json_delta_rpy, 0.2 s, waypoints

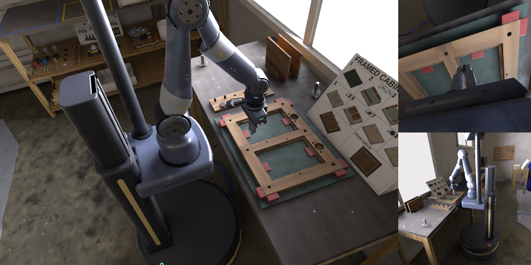R 346 -29 92, 0 1 -100, 1 100 1, 8. Base. Camera 5 -637 846, 14 66 -74, 94 -32 -10

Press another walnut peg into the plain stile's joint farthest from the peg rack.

{"arm": {"position": {"x": -7.9, "y": -47.3, "z": -0.2}, "rotation": {"roll": -0.6, "pitch": 0.2, "yaw": 0.0}, "grip": 0.00}, "base": {"forward": 0.0, "left": -0.1, "turn_left": 0.0}}
